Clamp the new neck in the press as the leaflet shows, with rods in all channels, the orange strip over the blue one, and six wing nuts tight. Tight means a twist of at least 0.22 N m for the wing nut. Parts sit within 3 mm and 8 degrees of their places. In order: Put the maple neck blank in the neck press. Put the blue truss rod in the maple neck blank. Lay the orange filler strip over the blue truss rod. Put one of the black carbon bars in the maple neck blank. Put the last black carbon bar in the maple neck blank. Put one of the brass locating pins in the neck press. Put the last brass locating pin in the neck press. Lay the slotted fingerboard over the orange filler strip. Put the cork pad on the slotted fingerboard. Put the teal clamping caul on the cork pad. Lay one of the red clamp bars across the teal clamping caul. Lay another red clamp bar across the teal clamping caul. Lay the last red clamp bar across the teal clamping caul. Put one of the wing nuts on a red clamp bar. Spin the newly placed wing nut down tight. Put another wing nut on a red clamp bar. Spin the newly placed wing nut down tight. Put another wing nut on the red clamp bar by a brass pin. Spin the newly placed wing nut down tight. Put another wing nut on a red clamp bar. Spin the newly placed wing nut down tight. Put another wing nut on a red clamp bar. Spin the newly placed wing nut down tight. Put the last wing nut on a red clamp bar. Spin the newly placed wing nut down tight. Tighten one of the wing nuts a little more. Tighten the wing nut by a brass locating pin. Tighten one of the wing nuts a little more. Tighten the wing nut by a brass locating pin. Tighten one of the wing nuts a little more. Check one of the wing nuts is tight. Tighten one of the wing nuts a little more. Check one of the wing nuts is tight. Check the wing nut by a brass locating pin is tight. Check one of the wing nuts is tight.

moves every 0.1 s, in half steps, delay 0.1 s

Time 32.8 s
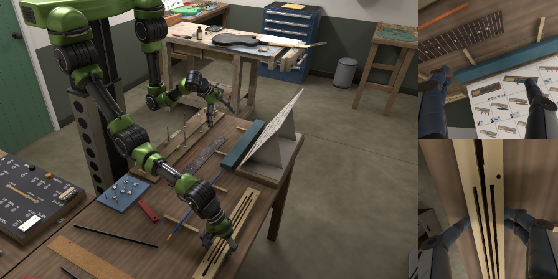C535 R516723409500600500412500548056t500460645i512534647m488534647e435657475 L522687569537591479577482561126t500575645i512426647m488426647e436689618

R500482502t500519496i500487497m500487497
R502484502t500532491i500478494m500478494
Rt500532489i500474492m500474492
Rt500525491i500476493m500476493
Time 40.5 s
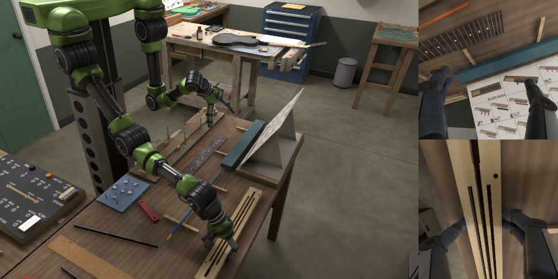C535 R517724409500600500412500547051t500458645i512527647m488526647e436656474 L523687569537591480578482561126t500575645i512426647m488426647e436689618

R497468503
R499468504
R499470504
R500476502
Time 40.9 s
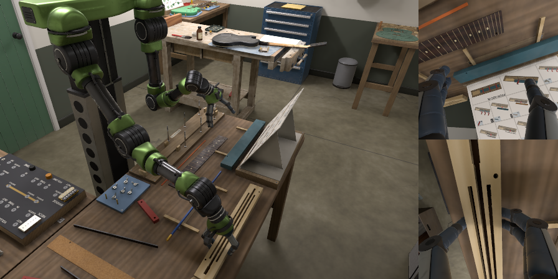C535 R516720409500600500412500547051t500458645i512527647m488526647e436657475 L522687569537591480578482561126t500575645i512426647m488426647e436689618

R500480502
hold
hold
hold
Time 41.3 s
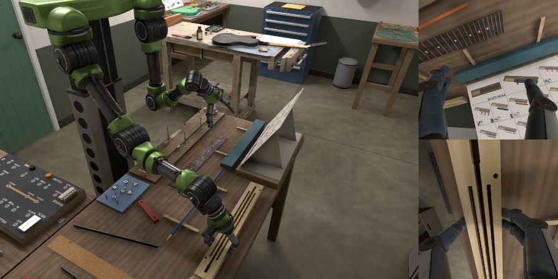C535 R517718409500600500412500547051t500458645i512527647m488526647e436657475 L522687569537591480578482561126t500575645i512426647m488426647e436689618

R497492503
R497484503e502490498 L497492503e503492497
R497472503e502476498 L497478503e503478497
R500454502e502458498 L499460504e505462497
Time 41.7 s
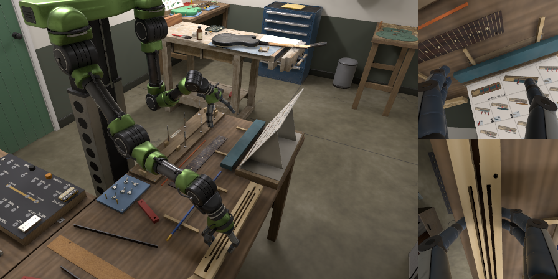C535 R517717410500600500412500547051t500458645i512527647m488526647e435657475 L522686569537591480578482561126t500575645i512426647m488426647e436689618

R500438502e502448498 L500442502e508452494
R500430502e502444498 L498436502e510448492
R498434502e502444498 L497440503e508448494
R497440503e502446498 L497446503e505448495
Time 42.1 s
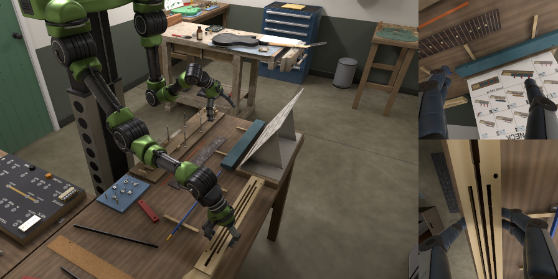C535 R517708409500600500412500547051t500458645i512527647m488526647e435650475 L522677569537591479577482561126t500575645i512426647m488426647e436682617

R497444503e502446498 L499448504e503448497
R497442503e502444498 L500448502e503448497
R499442504e502444498 L500448502e503446497
R500442502e502444498 L498448502e502446498
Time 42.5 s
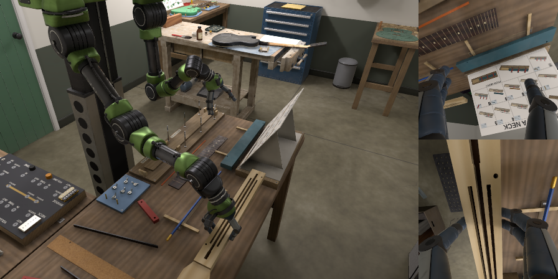C535 R517699409500600500412500547051t500458645i512527647m488526647e435641475 L523668569537591480577482561126t500575645i512426647m488426647e437673617

R498444502e502444498 L497448503e502448498
R498452502e502444498 L497456503e498448502
R497466503e502454498 L497470503e497458503
hold
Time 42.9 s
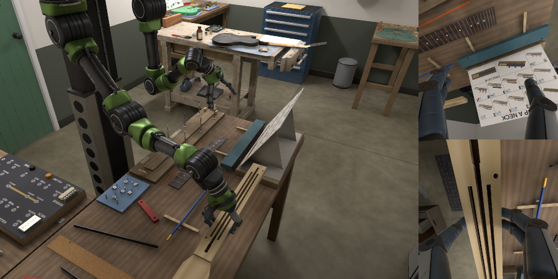C535 R517691409500600500412500547051t500458645i512527647m488526647e435633475 L522660569537591480577482561126t500575645i512426647m488426647e436665617

hold
hold
R497492503
R487490511
R474490523
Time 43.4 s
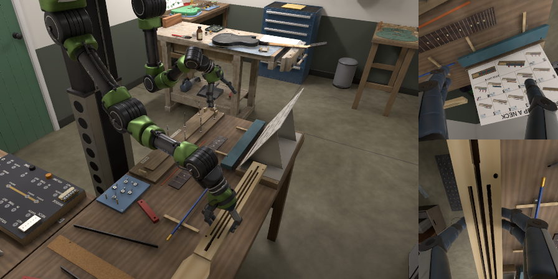C535 R517691410500600500412500547051t500458645i512527647m488526647e435630475 L522659569537591480578482561126t500575645i512426647m488426647e436661618

R457488537
R442488548
R432488556
R427488561
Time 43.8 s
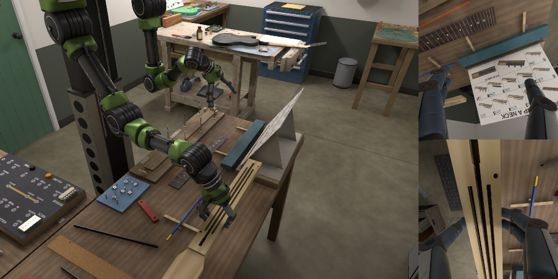C535 R511690414500600500412500547051t500458645i512527647m488526647e430637480 L522659569537591480578482561126t500575645i512426647m488426647e436661618

R424490563500502500500
R422490564
R421492566
R419492566
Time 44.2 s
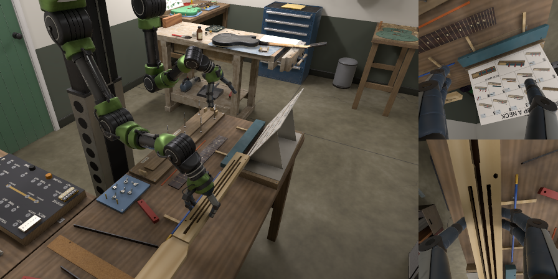C535 R499689424501600500412501547051t500458645i512527647m488526647e418648489 L522659569537591480578482561126t500575645i512426647m488426647e436661618

R419492566
R419490566
R421490566
R422490564
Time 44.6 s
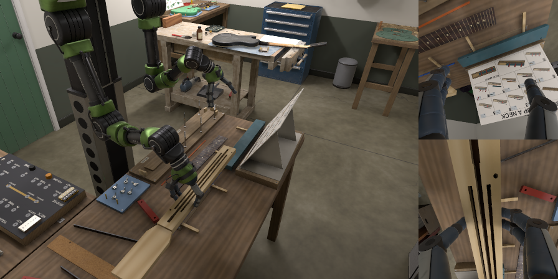C535 R485688435501600500412501548051t500458645i512527647m488526647e407655499 L522659569537591479578482561126t500575645i512426647m488426647e436661618

R422490564
R422490562
R425492561
R430490556
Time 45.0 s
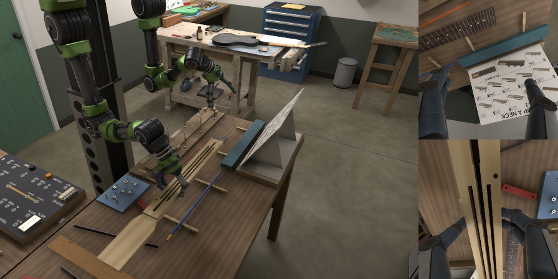C535 R472687445501600500412501548051t500458645i512527647m488526647e396660509 L522659569537591479578482561126t500575645i512426647m488426647e436661618

R440492548
R453492536
R470494524500502500500
hold
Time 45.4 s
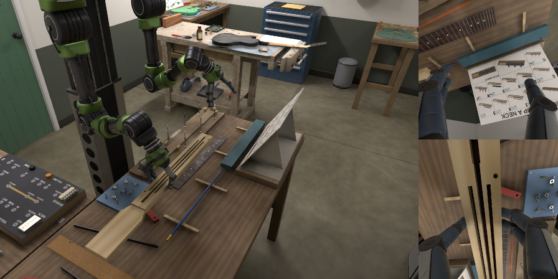C535 R462686453501600500412501548051t500458645i512527647m488527647e387661517 L522659569537591479578482561126t500575645i512426647m488426647e436661617

hold
hold
hold
hold
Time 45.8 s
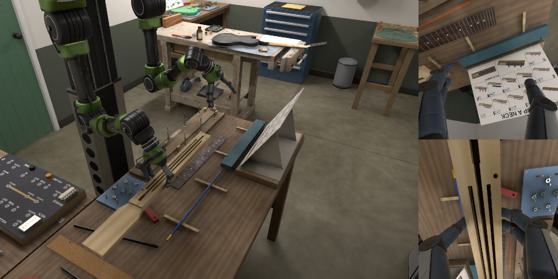C535 R460686454501600500412501548051t500458645i512527647m488526647e385661518 L522659569537591480578482561126t500575645i512426647m488426647e436661617

R498496502
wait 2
R500496502 B497502500
B490508500
B479516500
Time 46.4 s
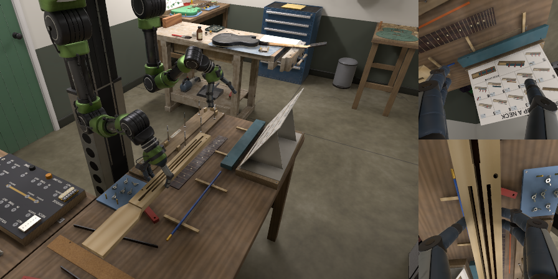C535 R460687455500600500412500548051t500458645i512527647m488526647e385661519 L522659569537591480578482561126t500575645i512426647m488426647e436661618

B468524500
B460531500
B455535500
B452537500
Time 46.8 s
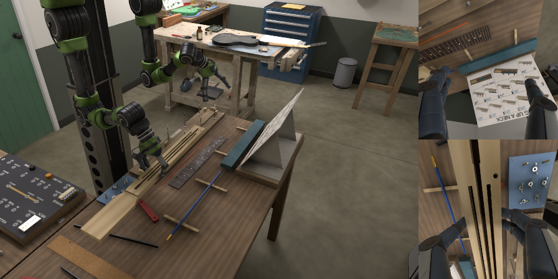C535 R452686472501600500412501548051t500458645i512527647m488526647e378661533 L514659587537591480577482561126t500575645i512426647m488426647e429661633

B452537500
B455534500
B460530500
B468524500
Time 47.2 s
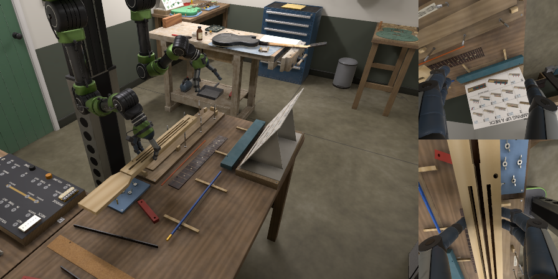C535 R442686496500600500412501548051t500458645i512527647m488526647e369661557 L504659611537591479578482561126t500575645i512426647m488426647e419661656

B478516499
L501500496 B490508500
B497506500
B500512500
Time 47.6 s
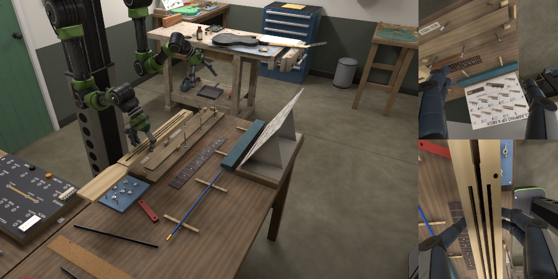C535 R438686506501600499412501548051t500458645i512527647m488527647e363661568 L500659621537590479577482561126t500575645i512426647m488426647e414661667

R503500497 B499522500
B497533500
B495543500
B494551500
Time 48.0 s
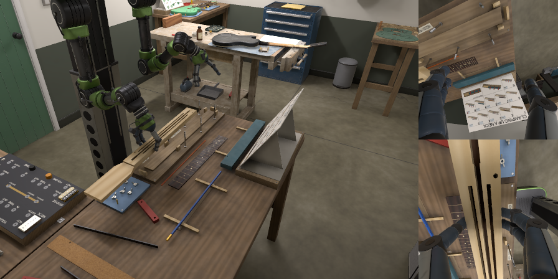C535 R443687513501600501413500548051t500458645i512527647m488526647e367661576 L505659627537591480578482560126t500575645i512426647m488426647e418661675

B494557500
B494562499
B494564499
B494564500
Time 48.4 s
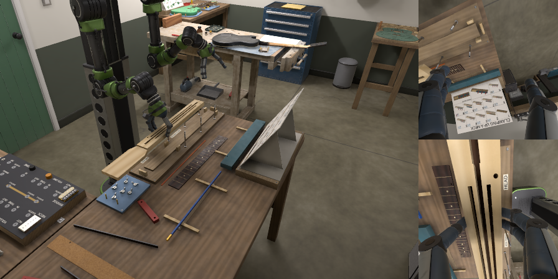C535 R452687538501600500413501548051t500458645i512527647m488527647e376661599 L515659653537591479578482560126t500575645i512426647m488426647e427661698

B494563500
B494560500
B494555500
B495548500
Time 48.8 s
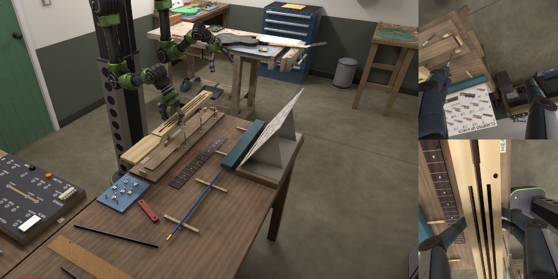C535 R463686563500600500413500549051t500458645i512527647m488527647e387661624 L526659678537591479578482560126t500575645i512426647m488426647e438661723

B496540500
B497530500
B498520500
B499509500
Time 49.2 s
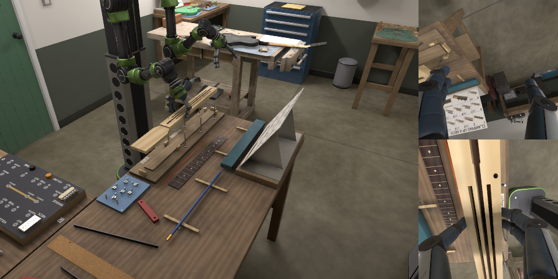C535 R470686578500600499413500549051t500458645i512527647m488527647e394661640 L533659693537591479578483560126t500575645i512426647m488426647e445661740

hold
hold
R496502499 B500500500
R502508502498500502500
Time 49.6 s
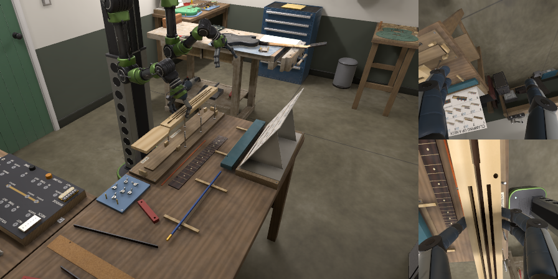C535 R470687578501600500413500549051t500458645i512527647m488527647e395661643 L532659693537591479578482560126t500575645i512426647m488426647e446661742

R503518503495498503500
R504526501493498503500
R502536498
R501544496496498501500
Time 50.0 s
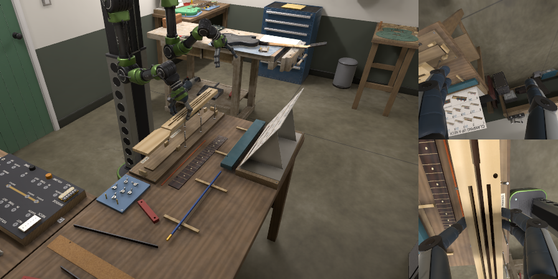C535 R471691578499600498412500548051t500458645i512527647m488527647e395661643 L533659693537591479578482560126t500575645i512426647m488426647e446661742

R498552498
R498554500
R500556502498500500500
R499556504
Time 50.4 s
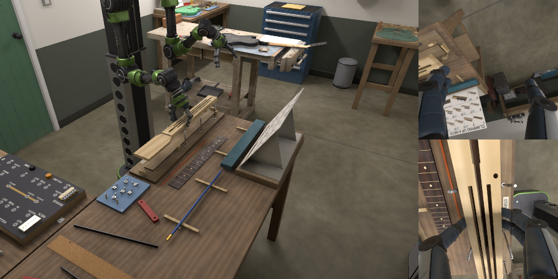C535 R471700577498600497412500547051t500458645i512527647m488527647e393661645 L533659693537591479578482560126t500575645i512426647m488426647e446661742

R499554504
R499550504
R499540504
R497530503
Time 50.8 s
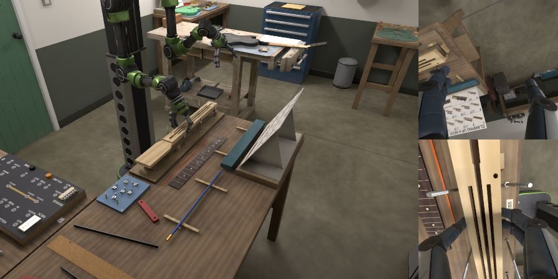C535 R471710578498600496412500547051t500458645i512527647m488527647e392661646 L533659693537591479578482560126t500575645i512426647m488426647e446661742

R498516502
R498506502
hold
hold
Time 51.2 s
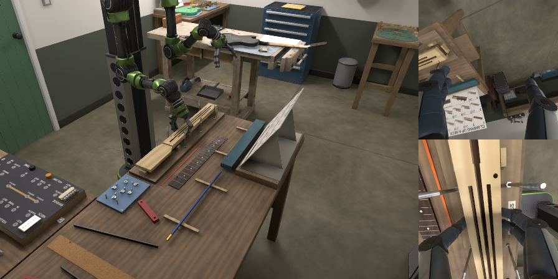C535 R471713578498600496412500547051t500458645i512527647m488527647e392661646 L533659693537591479578482560126t500575645i512426647m488426647e446661742

hold
R499496504
hold
R499500506
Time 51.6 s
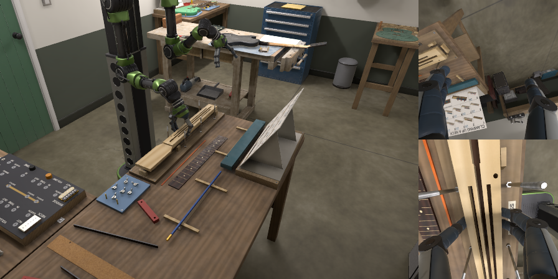C535 R471714578499600496412501547051t500458645i512527647m488527647e392661646 L533659693537591479578482560126t500575645i512426647m488426647e446661742

R499502506498500502500
R497504505
R497504503
R497506503
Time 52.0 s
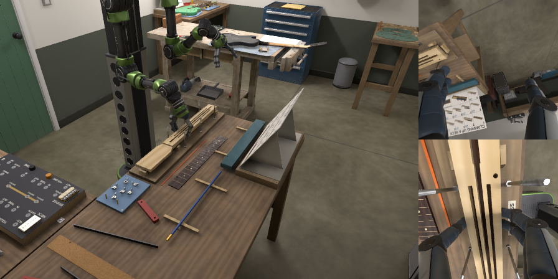C535 R471715578498600495412500547051t500458645i512527647m488527647e391661646 L533659693537591479578482560126t500575645i512426647m488426647e446661742

R500506502
R500506502
R500506500
R498506500
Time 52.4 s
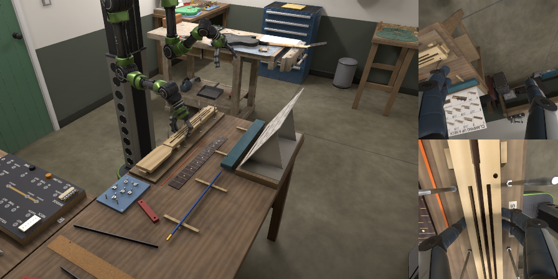C535 R471716579498600495412500547051t500458645i512527647m488527647e391661646 L533659693537591479578482560126t500575645i512426647m488426647e446661742

R498506502
R498506502
R498496502
hold
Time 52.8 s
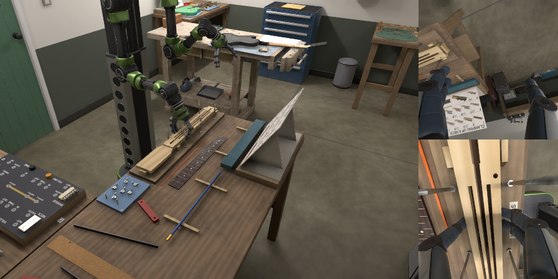C535 R471717579498600495412500547051t500458645i512527647m488527646e391661646 L533659693537591479578482560126t500575645i512426647m488426647e446661742

hold
hold
hold
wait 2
R498496502500500498500
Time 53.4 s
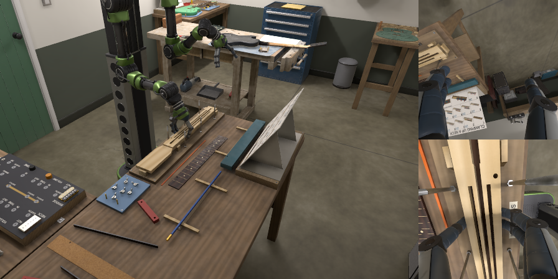C535 R471717579498600495412500547051t500458645i512527647m488526647e391661646 L533659693537591479578482560126t500575645i512426647m488426647e446661742

R498498502
hold
R500500502
R499502504
R499504504500500498500
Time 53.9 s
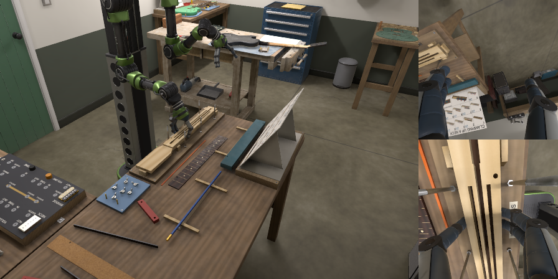C535 R471717579498600496412501547051t500458645i512527647m488527647e391661646 L533659693537591479578482560126t500575645i512426647m488426647e446661742

R498504502
R498502502
R498502502500500500500
hold
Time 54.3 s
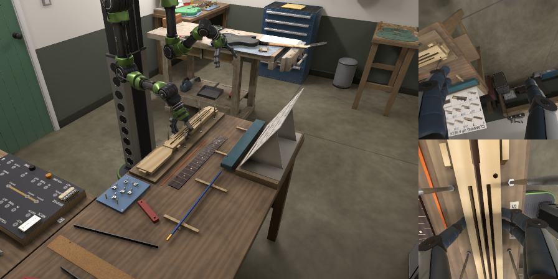C535 R471718579499600496412501547051t500458645i512527647m488527647e391661647 L533659693537591479578482560126t500575645i512426647m488426647e446661742

R498504502
R498506502
hold
R498496502
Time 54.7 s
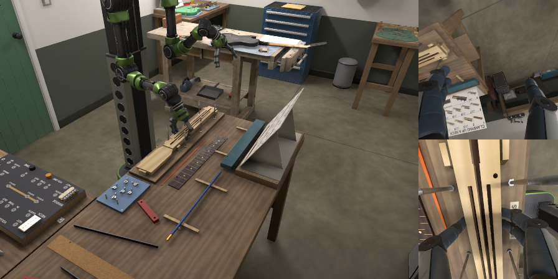C535 R471718579498600496412500547051t500458645i512527647m488526646e391661646 L533659693537591479578482560126t500575645i512426647m488426647e446661742

hold
hold
hold
hold
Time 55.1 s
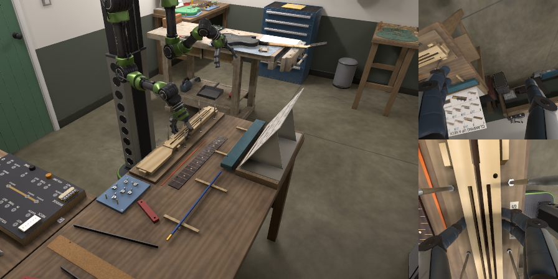C535 R471718579498600497412500547051t500458645i512527647m488526646e391662646 L533659693537591479578482560126t500575645i512426647m488426647e446662742

hold
R500500502t500528494i500477492m500477492
Rt500510499i500492498m500492498
Rt500499500i500501500m500501500
Rt500498500i500502500m500502500
Rt500497500i500503500m500503500
Rt500497500i500504500m500504500
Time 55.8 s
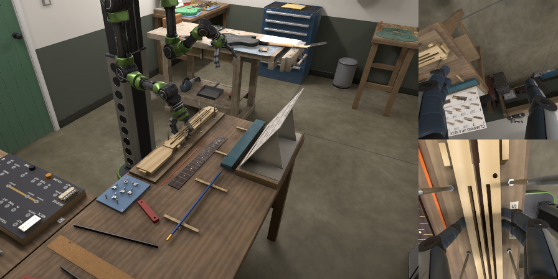C535 R471718579498600496412500547056t500455645i512529647m488529647e391661646 L533659693537591479578482560126t500575645i512426647m488426647e446661742

Rt500489500i500519499m500519499
Rt500492501i500517500m500517500
Rt500497501i500513500m500513500
Rt500503500
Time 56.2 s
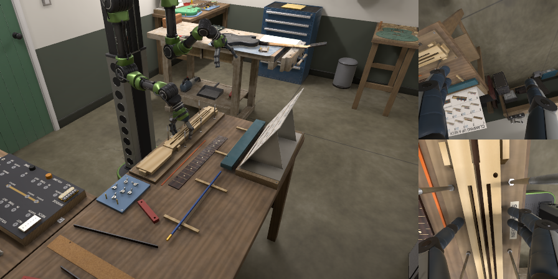C535 R471719579499600496412501547080t500447645i512544647m488544647e391661646 L533659693537591479578482560126t500575645i512426647m488426647e446661742

Rt500506500
hold
hold
hold
hold
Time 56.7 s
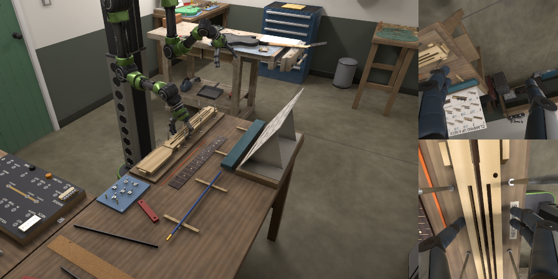C535 R471718579499600496412501547076t500453645i512546647m488546647e391661646 L533659693537591479578482560126t500575645i512426647m488426647e446661742

R498484502
R498470502
R500452500
R502438500
R502426498
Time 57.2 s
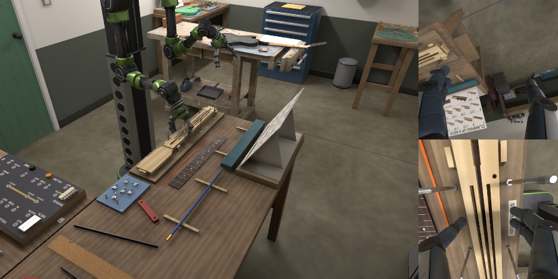C535 R471715579499600496412501547076t500453645i512546647m488546647e391661647 L533659693537591479578482560126t500575645i512426647m488426647e446661742

R502418498502500500500
R500414498504500499500
R498412498
R497412495504500499500
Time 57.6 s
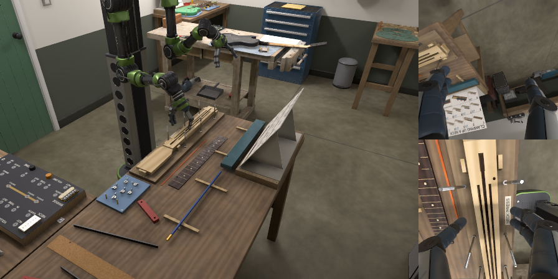C535 R472702578499600497412501547076t500453645i512546647m488546647e393661645 L533659693537591479578482560126t500575645i512426647m488426647e446661742

R497416493504502499500
R497430493
R497446495504500499500
R498468498
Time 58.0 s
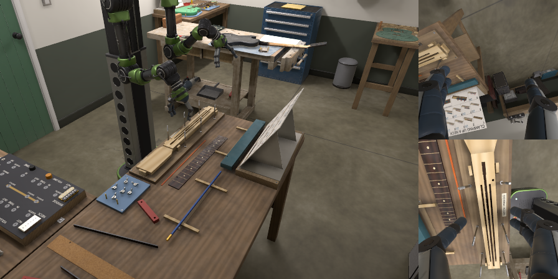C535 R471688577500600499412500548076t500453645i512546647m488546647e396661642 L533659693537591479578482560126t500575645i512426647m488426647e446661742

R498484500
R498494500500500500500
hold
R500498502
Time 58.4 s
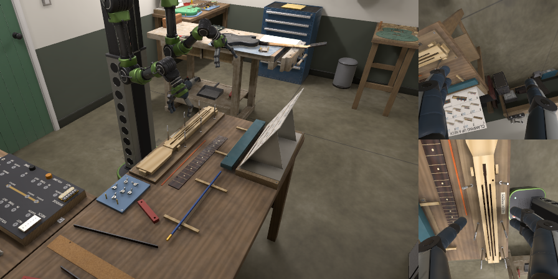C535 R471684577500600500412500547076t500453645i512546647m488546647e398661640 L533659693537591479578482560126t500575645i512426647m488426647e446661742

hold
B500498500
B501491500
B502480500
B503470501
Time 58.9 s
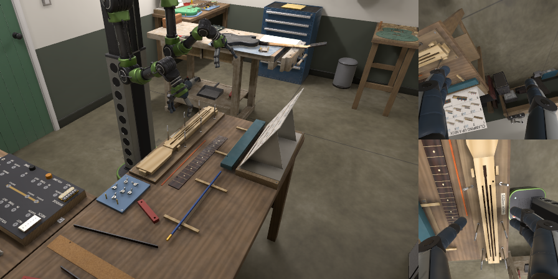C535 R471684576500600500412500547076t500453645i512546647m488546647e397661639 L532659692537591479578483561126t500575645i512426647m488426647e446661740

B504461501
B505453501
B506447501
B506442501
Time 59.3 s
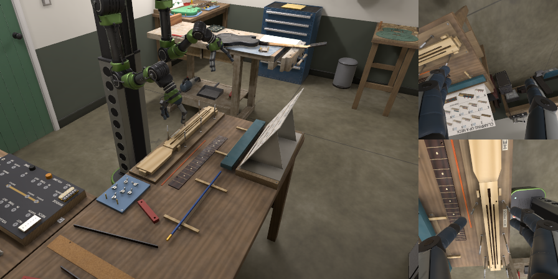C535 R464684558500600500412500547076t500453645i512546647m488546647e391661624 L525659675537591479578482561126t500575645i512426647m488426647e439661726

B506439501
B506437501
B506437501
B506439501
